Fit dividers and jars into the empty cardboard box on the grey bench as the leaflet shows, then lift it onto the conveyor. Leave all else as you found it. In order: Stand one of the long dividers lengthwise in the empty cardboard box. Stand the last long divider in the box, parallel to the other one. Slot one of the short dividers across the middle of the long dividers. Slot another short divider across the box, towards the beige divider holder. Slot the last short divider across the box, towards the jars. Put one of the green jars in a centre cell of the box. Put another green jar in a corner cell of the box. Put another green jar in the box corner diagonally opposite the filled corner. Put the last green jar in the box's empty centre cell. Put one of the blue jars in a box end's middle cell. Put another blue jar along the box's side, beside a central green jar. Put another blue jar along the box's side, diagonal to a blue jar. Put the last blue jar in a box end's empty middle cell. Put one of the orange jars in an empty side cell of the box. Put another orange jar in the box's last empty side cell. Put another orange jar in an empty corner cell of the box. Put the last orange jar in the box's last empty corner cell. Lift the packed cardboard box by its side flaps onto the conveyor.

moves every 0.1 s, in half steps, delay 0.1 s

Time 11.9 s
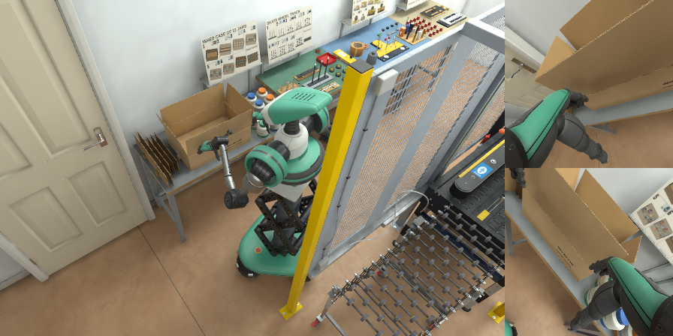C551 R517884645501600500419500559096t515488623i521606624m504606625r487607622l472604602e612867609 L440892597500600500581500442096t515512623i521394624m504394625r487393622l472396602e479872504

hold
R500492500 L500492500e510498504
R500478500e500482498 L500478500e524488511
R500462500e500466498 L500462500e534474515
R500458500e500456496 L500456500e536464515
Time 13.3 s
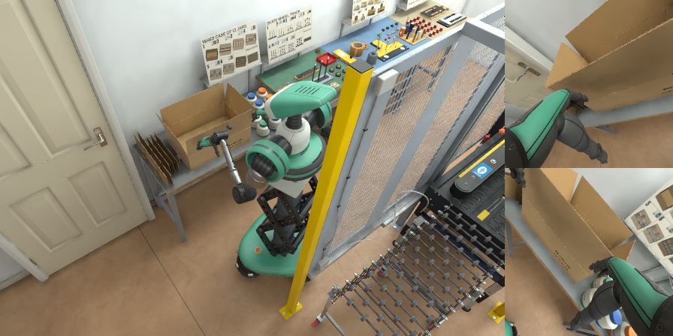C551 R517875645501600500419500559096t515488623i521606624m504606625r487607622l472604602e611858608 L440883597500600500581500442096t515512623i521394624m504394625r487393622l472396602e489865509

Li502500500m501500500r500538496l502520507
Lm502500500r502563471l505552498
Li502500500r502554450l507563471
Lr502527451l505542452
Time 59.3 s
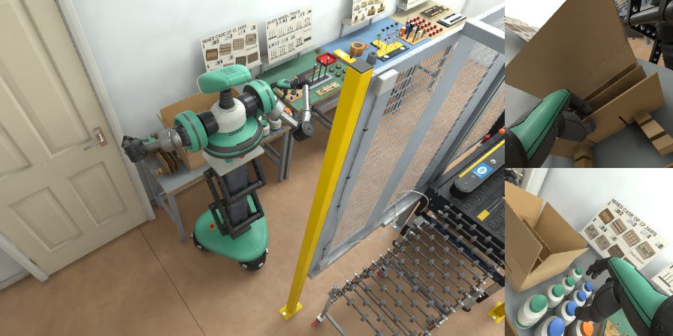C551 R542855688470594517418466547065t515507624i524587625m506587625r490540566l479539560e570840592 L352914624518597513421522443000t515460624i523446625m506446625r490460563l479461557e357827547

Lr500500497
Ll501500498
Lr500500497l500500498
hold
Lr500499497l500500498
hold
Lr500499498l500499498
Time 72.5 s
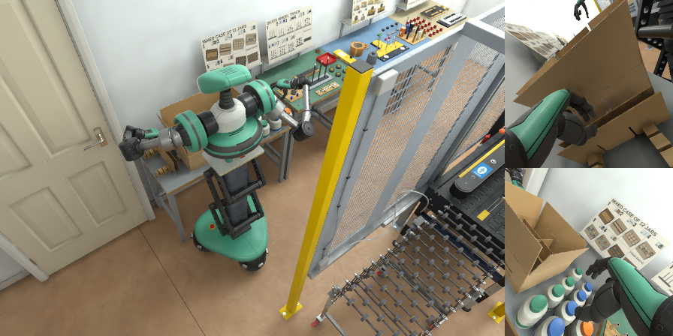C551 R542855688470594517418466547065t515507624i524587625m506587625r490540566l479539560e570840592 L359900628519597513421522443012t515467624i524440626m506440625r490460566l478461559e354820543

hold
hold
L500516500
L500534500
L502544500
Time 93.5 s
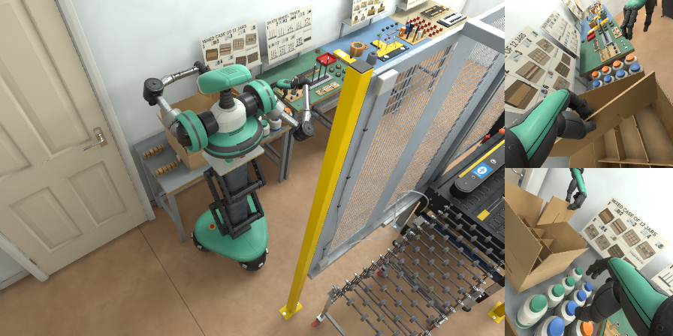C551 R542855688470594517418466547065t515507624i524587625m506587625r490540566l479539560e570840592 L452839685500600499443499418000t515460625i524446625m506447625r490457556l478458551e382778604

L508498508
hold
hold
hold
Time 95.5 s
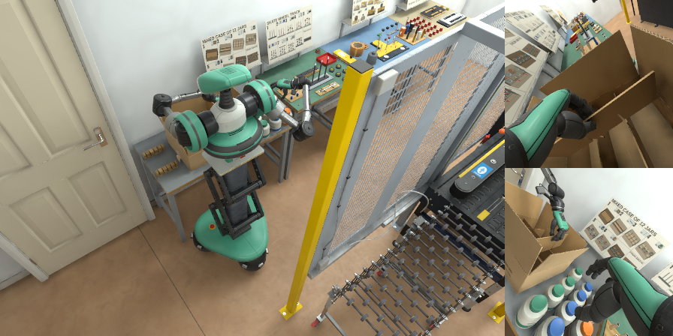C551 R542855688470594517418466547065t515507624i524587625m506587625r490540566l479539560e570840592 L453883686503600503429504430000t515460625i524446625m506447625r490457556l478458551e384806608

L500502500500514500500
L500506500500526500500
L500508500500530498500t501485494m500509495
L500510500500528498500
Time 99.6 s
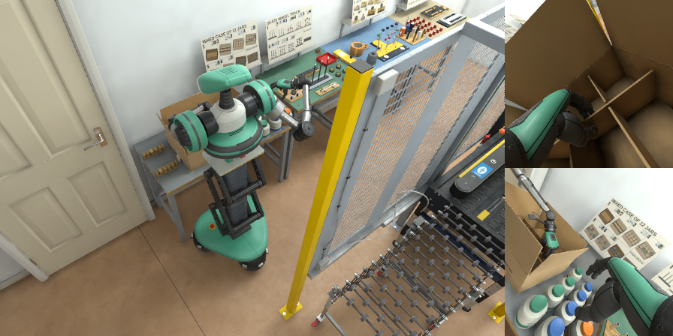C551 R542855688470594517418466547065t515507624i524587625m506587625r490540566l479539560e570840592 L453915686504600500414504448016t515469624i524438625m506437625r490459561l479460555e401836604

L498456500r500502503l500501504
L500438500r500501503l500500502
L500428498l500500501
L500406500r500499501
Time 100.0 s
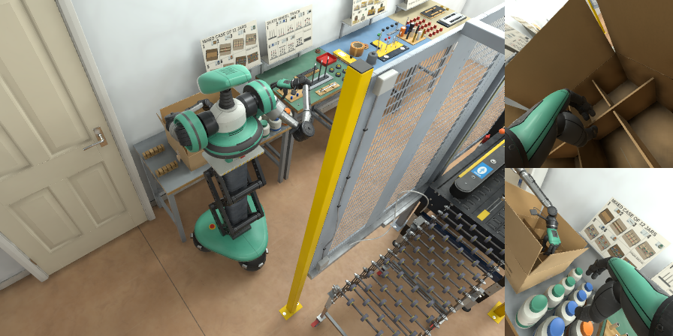C551 R542855688470594517418466547065t515507624i524587625m506587625r490540566l479539560e570840592 L453903686504600501415504448016t515469624i524438625m506437625r490461564l478461559e394831604

L498388500r500499501e458442507
L498376500r500499501e460434509
L498374498e466436507
L494376494r500500501e470442503
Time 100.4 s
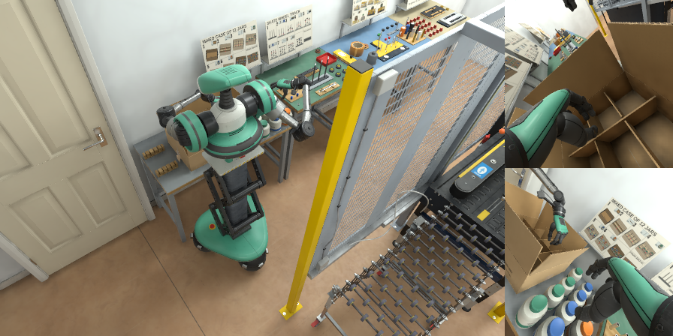C551 R542855688470594517418466547065t515507624i524587625m506587625r490540566l479539560e570840592 L453882686504600501415504448016t515469624i524438625m506437625r490460565l478461559e385818605

L484378490e468440497
L461392473e453448479
L437412456
L416442440
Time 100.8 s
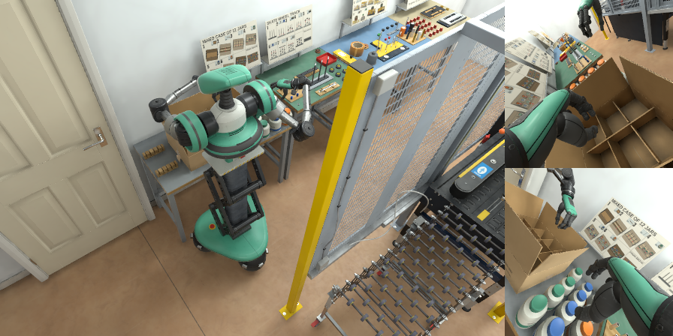C551 R542855688470594517418466547065t515507624i524587625m506587625r490540566l479539560e570840592 L448858682504600501415504448016t515469624i524438625m506437625r490460566l478461559e375808600

L402470431
L396488427
L396492427e438496408
L396494427e446494405
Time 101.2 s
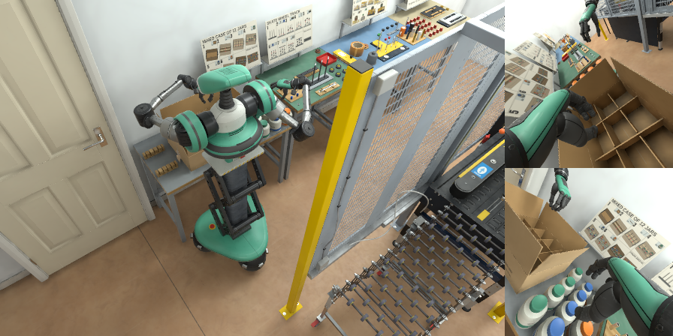C551 R542855688470594517418466547065t515507624i524587625m506587625r490540566l479539560e570840592 L428852668504600502415504448016t515469624i524438625m506437625r490460566l478461559e360807583

L396494427e455496401
L398496429e464498405
L402498433e474498413
L421498446e484496432
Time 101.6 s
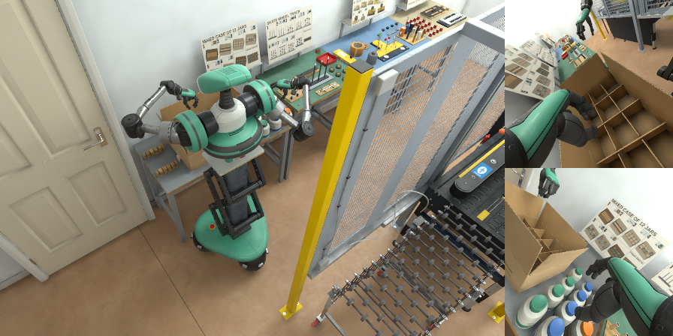C551 R542855688470594517419465547065t515507624i524587625m506587625r490540566l479539560e570840592 L407850653504600502415504448016t515469624i524438625m506437625r490460566l478461559e352806562

L443498461
L471500479
hold
L498502500
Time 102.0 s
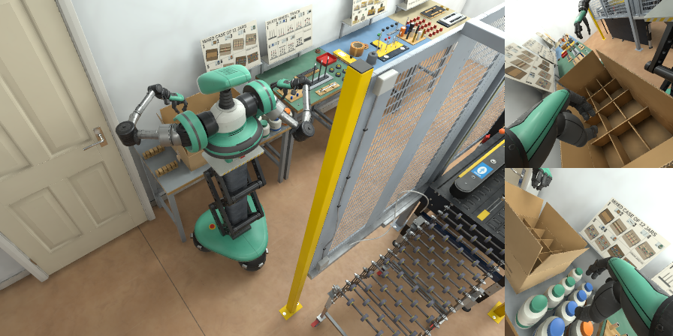C551 R542855688470594517418466547065t515507624i524587625m506587625r490540566l479539560e570840592 L397850646504600501414504448016t515469624i524438625m506437625r490460566l478461559e351805555

hold
hold
L500500500 B500494500
B501483499
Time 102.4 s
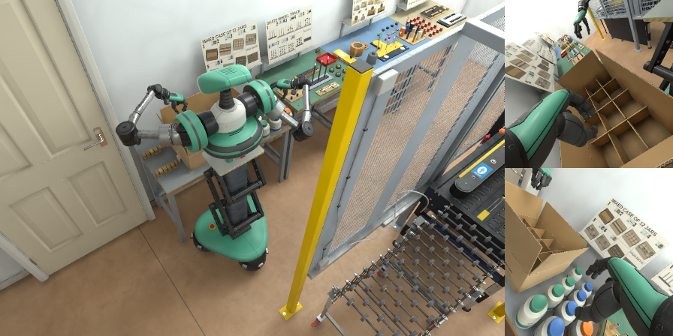C551 R542855688470594517418466547065t515507624i524587625m506587625r490540566l479539560e571840593 L397850646504600501414504448016t515469624i524438625m506437625r490460566l478461559e352806556

B502471499
B502462499
B502455499
B502452499
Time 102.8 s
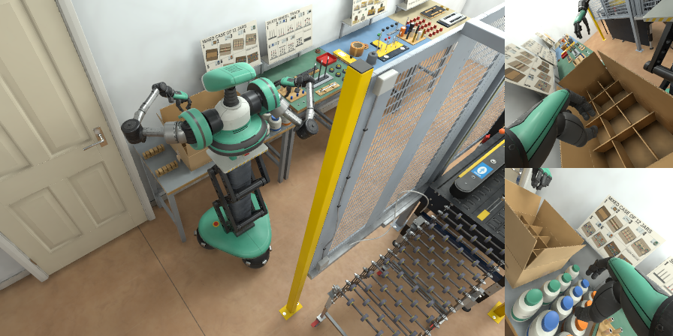C551 R552855696471594518419466547065t515507624i524587625m506587625r490540566l479539560e582840602 L407850654504600501414504448016t515469624i524438625m506437625r490460566l478461559e363806566

B502454499
B502459499
B502466499
B501477499
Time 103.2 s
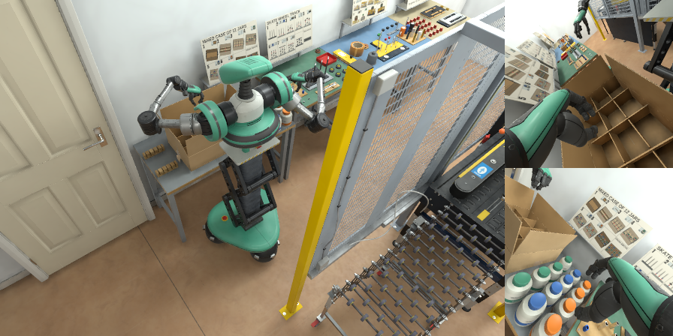C551 R568855707470594517419465547065t515507624i524587625m506587625r490540566l479539560e596840612 L422850666504600501414503449016t515469624i524438625m506437625r490460566l478461559e377806577

B500489500
hold
hold
hold
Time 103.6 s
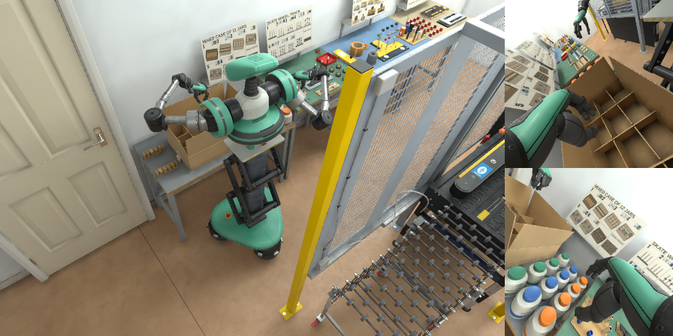C551 R571855710470594518419465547065t515507624i524587625m506587625r490540566l479539560e598840614 L426850668504600501414503449016t515469624i524438625m506437625r490460566l478461559e379805578

hold
hold
hold
hold
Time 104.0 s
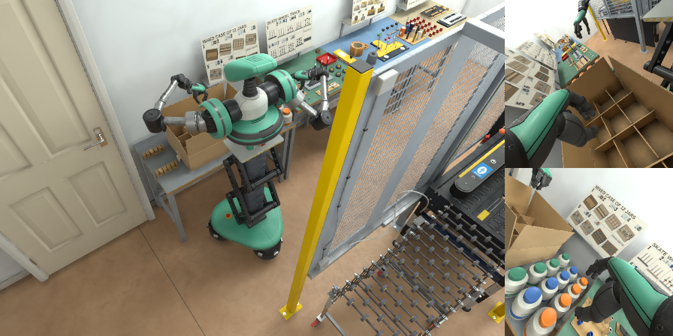C551 R571855710470594518419466547065t515507624i524587625m506587625r490540566l479539560e598840614 L426850668504600501414504449016t515469624i524438625m506437625r490460566l478461559e379806578

hold
hold
hold
R484484502 L484482500
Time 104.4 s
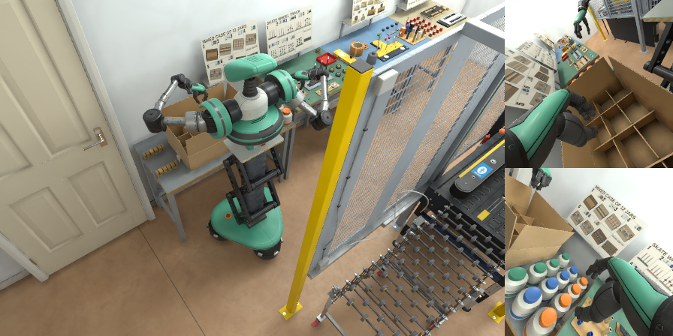C551 R570855709470594518419466547065t515507624i524587625m506587625r490540566l479539560e598840613 L425850668504600501414504449016t515469624i524438625m506437625r490460566l478461559e379806578

R460470501 L462464495
R424476500500498500500 L426464490500496500500
R394494497498494498500 L394476483498488502500
R376510493496486494500 L376488483494470506500
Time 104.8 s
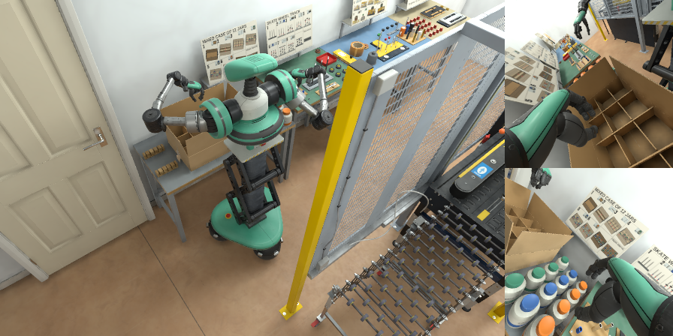C551 R560851710471594517418466546065t515507624i524587625m506587625r490540566l479539560e599840615 L415844667504600501415503447016t515469624i524438625m506437625r490460566l479461559e378804573

R372522491494478488500e523486549 L372494483492452512500e497480456
R376538493494468484500e530476577 L372496485488438514500e499476458
R384554495495460480500e527470603 L372494485486430514500
R392570495495454476500e519466623 L372492487484426514500
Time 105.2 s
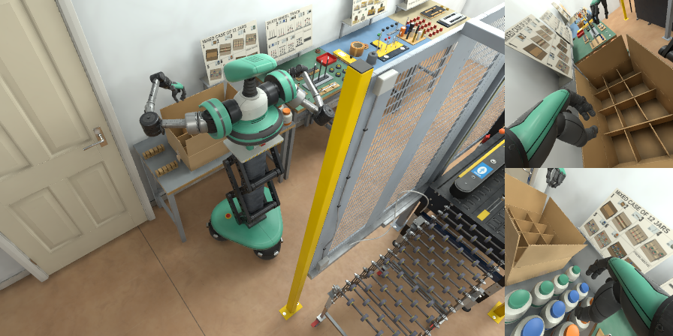C551 R534857708478597508408476532065t515507624i524587625m506587625r490540566l479539560e604836631 L388843662498600494440494420016t515469624i524438625m506437625r490460566l479461559e378800565

R402584491495452474500e509458634 L370492487482426512500
R422602490497456476500e499456624 L368490487482428508500
R442614489499462478500e487460608 L368490487482434506500
R462616489500474484500 L374494485486450504500
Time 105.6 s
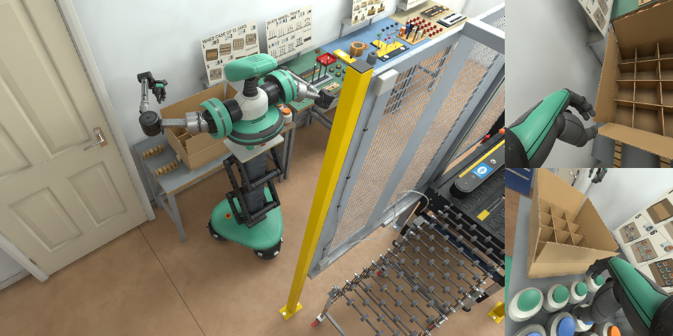C551 R516876706494600499400494501065t515507624i524587625m506587625r490540566l479539560e604827657 L361841659499598480488480403016t515469624i524438625m506437625r490460566l479461559e378797566

R476610491502486492500 L386502485492466504500
R486590494 L416520488496484504500
R490564496 L448528493
R496534498 L478522497500500502500
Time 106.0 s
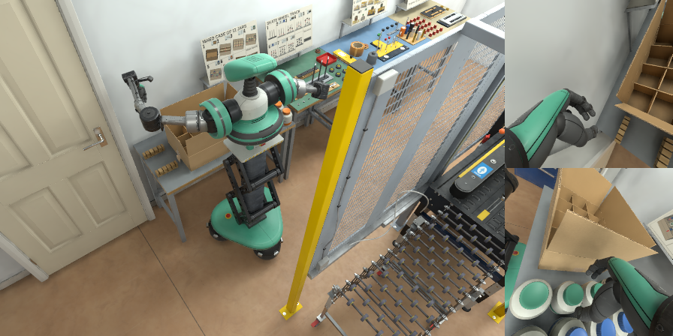C551 R510896704500600499400500491065t515507624i524587625m506587625r490540566l479539560e600830663 L340843656503597474509474404016t515469624i524438625m506437625r490460566l479461559e378797572

L494508500
hold
hold
hold
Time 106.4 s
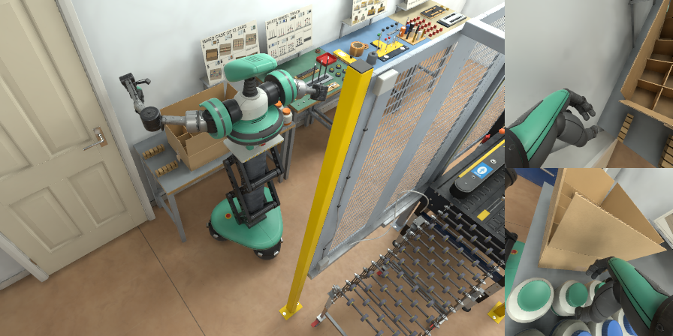C551 R510899704500600500400500492065t515507624i524587625m506587625r490540566l479539560e600830662 L338845655502597474509474404016t515469624i524438625m506437625r490460566l479461559e378798572

hold
R500478502500498500500
R498458504500492500500
R498468506500470500500
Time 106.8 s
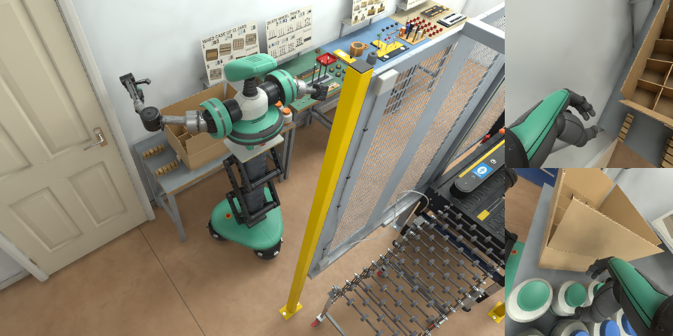C551 R510895705500600500401500489065t515507624i524587625m506587625r490540566l479539560e600829663 L338845655502597474509474404016t515469624i524438625m506437625r490460566l479461559e378798572

R498494506500450500500
R500522506500462500500
R500538504500484500500
R500530500
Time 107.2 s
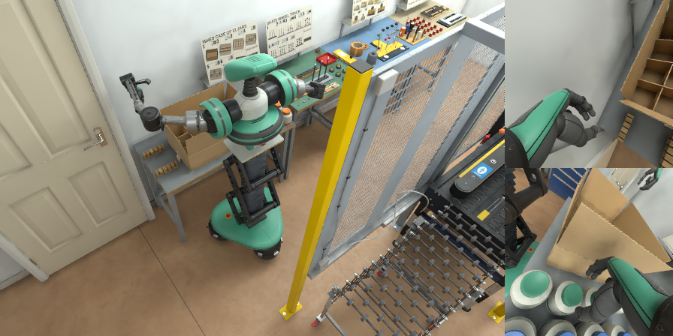C551 R509899706500600500406500465065t515507624i524587625m506587625r490540566l479539560e596832668 L338845656502597474509474404016t515469624i524438625m506437625r490460566l479461559e378798572

hold
hold
hold
R500518500
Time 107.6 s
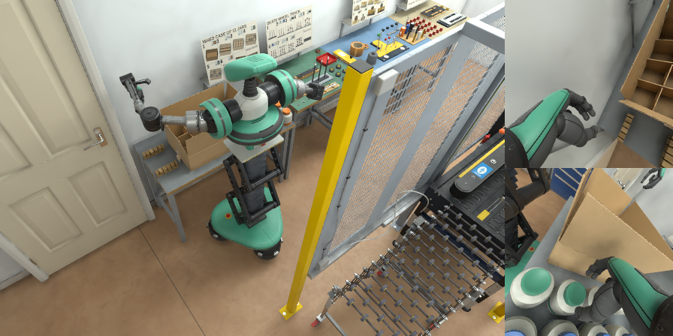C551 R509899706500600500406500465065t515507624i524587625m506587625r490540566l479539560e595832667 L338845655502597475509474404016t515469624i524438625m506437625r490460566l479461559e378798572

R500536498
R500544498
R500542498t500503500i500497500m500497500
R500538500i500499500m500499500
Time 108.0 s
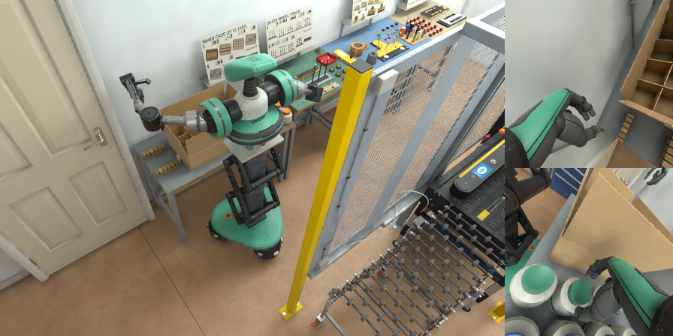C551 R509907706500600500406500466065t515507624i524586625m506587625r490540566l479539560e593837666 L338845655502597474509474404016t515469624i524438625m506437625r490460566l479461559e378798572

R500530498t500511500i500495500m500495500r500500498l500500499
R500516500t500501500i500499500m500499500r500499500l501500500
Rt500509500i500495500m500495500r500500499l500500499
R500500500t500498500i500499500m500499500r500500501l500500501
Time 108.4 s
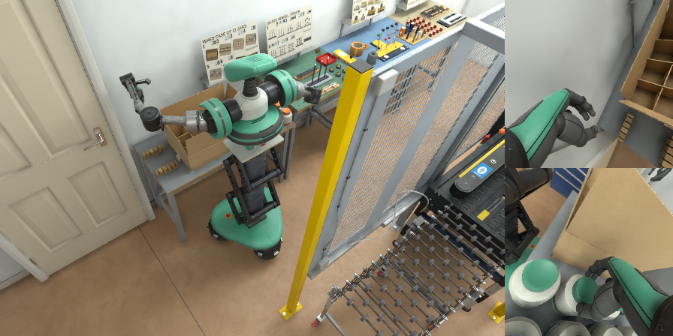C551 R509911705500600500406500466055t515513624i524583625m506583625r490540565l479539559e592839666 L338845655502597474509474404016t515469624i524438625m506437625r490460566l479461559e378798572

Rt500501500i500498500m500498500
Rt500498500i500495500m500495500
Rt500499500
Ri500495500m500499500
Rt500502500i500499500m501500500
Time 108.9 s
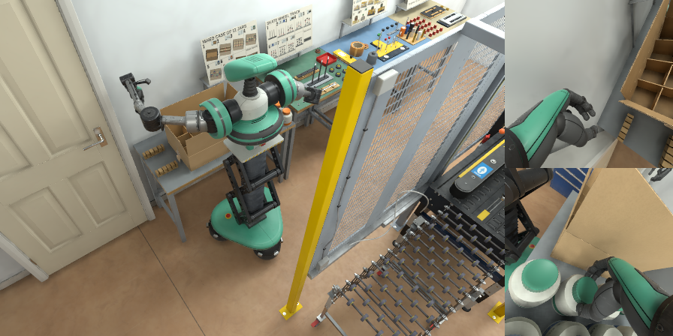C551 R509911705500600500406500466051t515512625i524578626m506579625r490540566l478539560e592839666 L338845655502597474509474404016t515469624i524438625m506437625r490460566l479461559e378798572

Rt501511499i500497499m500496499r500500499l501500498
Rt501520497i499493499m500491498r500500497
Rt502525495i499489498m500489497l501500497
R500496500t501523496r500500497
R500482500t501523495i499487498m500487497r500500497l501500497
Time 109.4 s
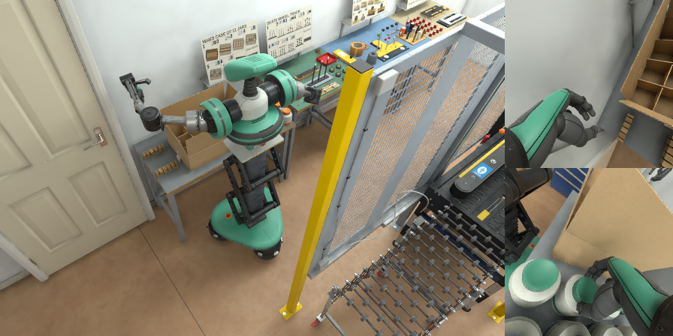C551 R509911705500600500406500466048t515515624i524578625m506578625r490540563l479539557e592839666 L338845655502597474509474404016t515469624i524438625m506437625r490460566l479461559e378798572

R500466500t501523496r500500497
R500448498r500500497l501501498
R500438496r500500497l500500498
R500444496
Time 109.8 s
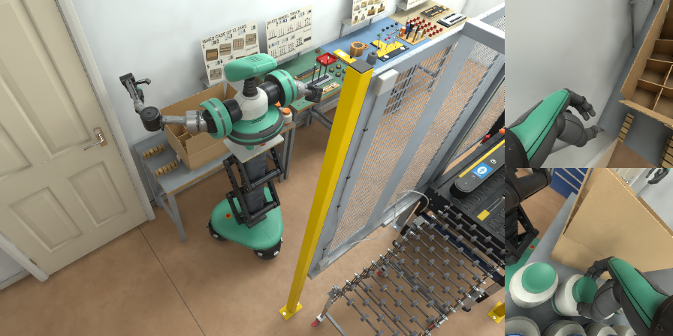C551 R509902705500600500406500466047t515515624i524577625m506578625r490540560l479540554e595834667 L338845655502597474509474404016t515469624i524438625m506437625r490460566l479461559e378798572

R500458498t502524495r500501498l500500498
R500476498
hold
Rr499501499l500501499
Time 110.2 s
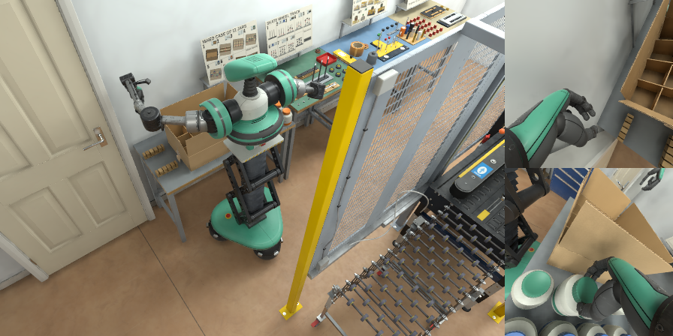C551 R509896705500600500406500466047t515515624i524577625m506578625r490541558l479540552e596831667 L338845655502597474509474404016t515469624i524438625m506437625r490460566l479461559e378798572

hold
R500494500
R500470500500500498500r500501499l500501499
R498440500e512462514
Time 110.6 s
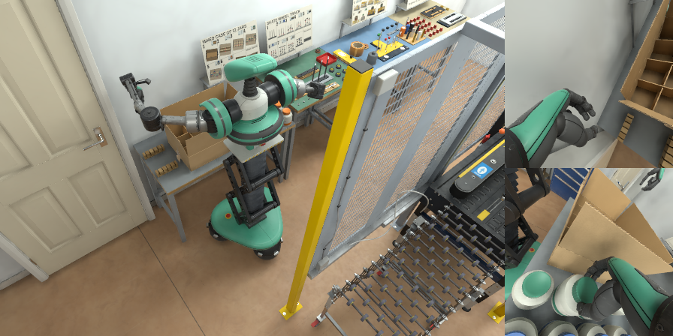C551 R509896705500600500406500466047t515515624i524577625m506578625r490541557l478541552e597830668 L338845655502597474509474404016t515469624i524438625m506437625r490460566l479461559e378798572

R494404500502500496500
R490378498502500492500
R484364496502500488500
R482366498504500486500e493430542
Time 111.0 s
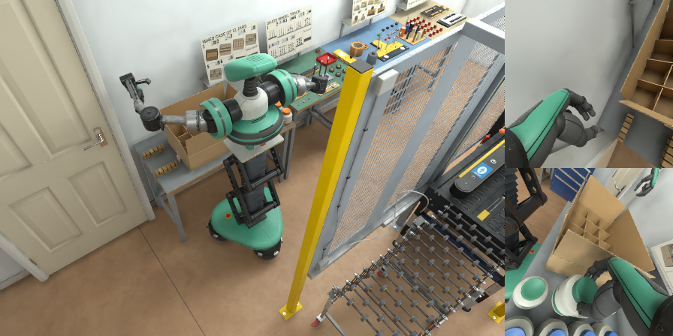C551 R508875704504600502406505466047t515515624i524577625m506578625r490542556l478541551e599817673 L338845655502597474509474404016t515469624i524438625m506437625r490460566l479461559e378797572

R482390498504500488500e491414542
R486418498502502490500e489434532
R486432500502502492500e483494522
R484434498502500492500e473540521
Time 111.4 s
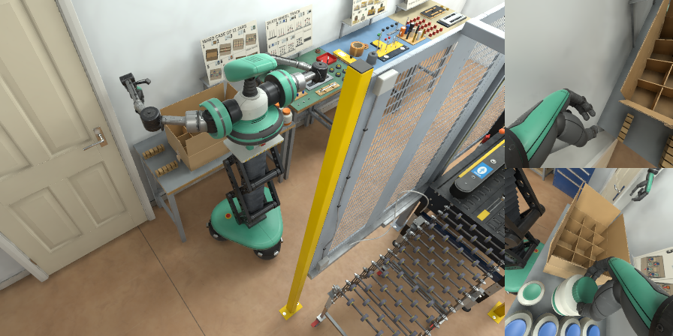C551 R505854704513599505407514466047t515515624i524577625m506578625r490542556l478541551e596806680 L338845655502597474509474404016t515469624i524438625m506437625r490460566l479461559e378798572

R470428491502500490500
R454422483502500488500
R437424476504500490500
R411450462502500492500
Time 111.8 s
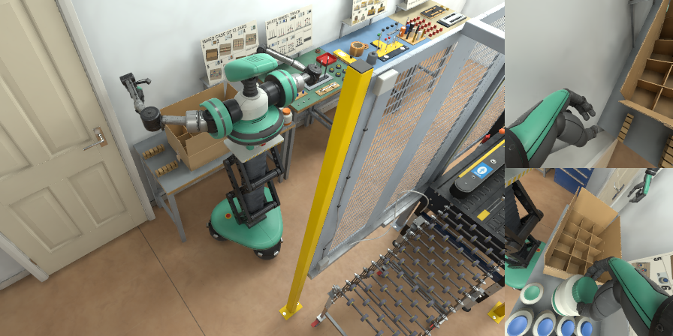C551 R499839702520598507408521467047t515515624i524577625m506578625r490542556l478541551e581819690 L338845655502597474509474404016t515469624i524438625m506437625r490460566l479461559e378798572

R389482447
R381516441500498502500
R385544443498498510500
R393566447496500516500
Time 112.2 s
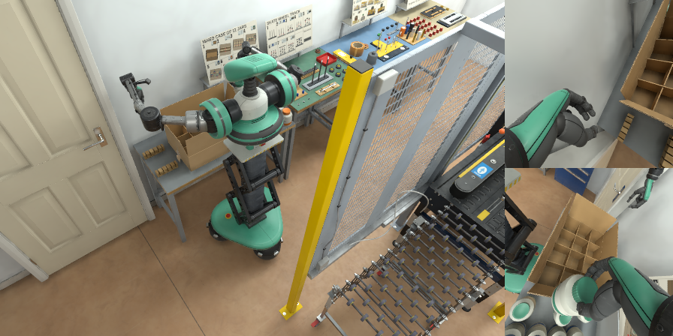C551 R476837691521597507409523466047t515515624i524577625m506578625r490542556l478541551e557827697 L338845655502597474509474404016t515469624i524438625m506437625r490460566l479461559e378798572

R401580453493500520500
R409594460493500522500
R419602464493500522500
R431610470495500520500
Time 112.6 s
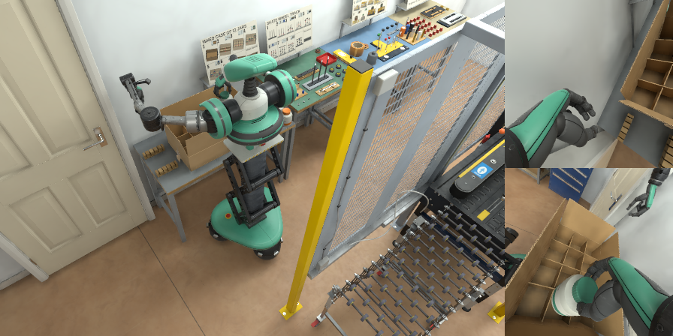C551 R455855682510600503407510465047t515515624i524577625m506578625r490542556l478541551e549838692 L338845655502597474509474404016t515469624i524438625m506437625r490460566l479461559e378798572

R443608477496500516500
R462590483498502512500
R478564491
R492534498
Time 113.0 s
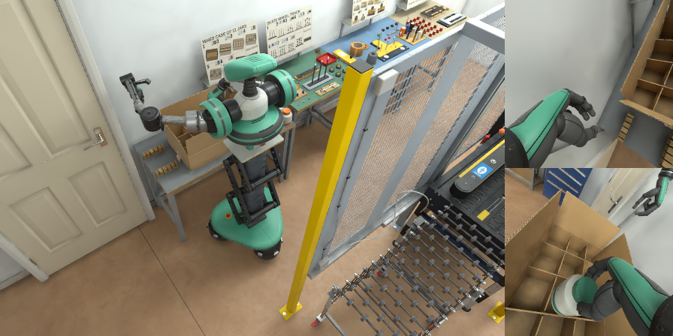C551 R444874677501600500406501466047t515515624i524577625m506578625r490542556l478541551e547846686 L338845655502597474509474404016t515469624i524438625m506437625r490460566l479461559e378798572

hold
Rt503524495i498488498r500501499
hold
R500504502
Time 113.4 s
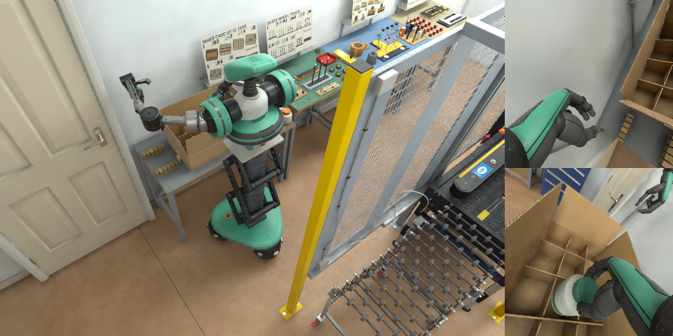C551 R443877677500600500406500466047t516515624i524577625m506578625r490542556l478541551e547847685 L338845655502597474509474404016t515469624i524438625m506437625r490460566l479461559e378798572

R496522506
R492544506500500502500
R494568504
R498582502
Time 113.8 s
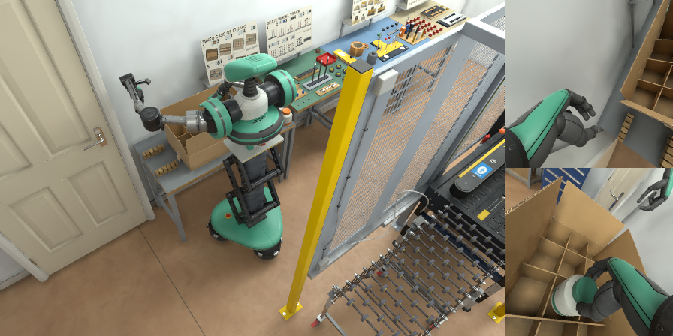C551 R442884678500600500406499466047t516515624i524577625m506577625r490543556l478541551e547849683 L338845655502597474509474404016t515469624i524438625m506437625r490460566l479461559e378798572

R502592500
R502588500
R502574500
R502554498
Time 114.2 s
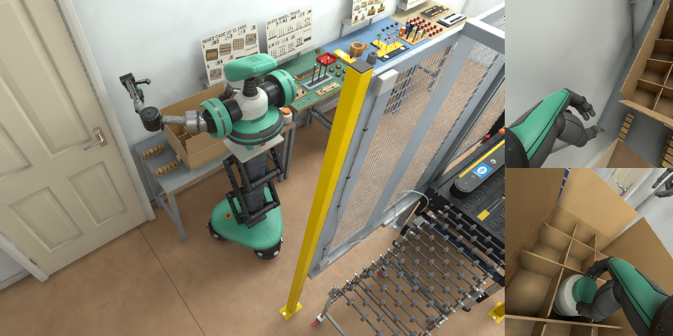C551 R442902678500600500406499466047t516515624i524577625m506577625r490543556l478541551e547853679 L338845655502597474509474404016t515469624i524438625m506437625r490460566l479461559e378798572

R502536500
R500522500t500524495m500489497
R500510500
hold
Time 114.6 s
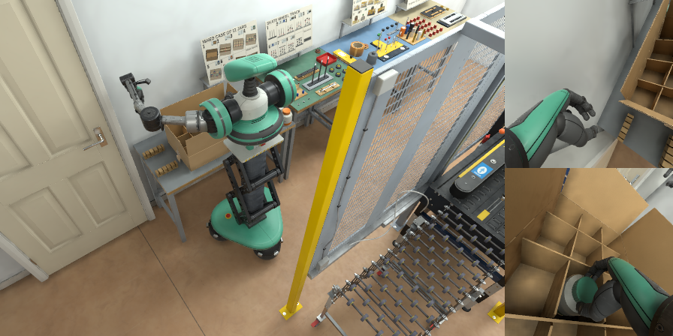C551 R442909678499600500406499466047t516515624i524577625m506578625r490543556l478541551e547854677 L338845655502597474509474404016t515469624i524438625m506437625r490460566l479461559e378798572

hold
Rt501523495
R500502500t500511499i499494500m500495499
Rt501500500i500501500m500500501
Rt500499500m500501500
Rt500499500i500502500m500502500
Rt500498500i500502500m500502500
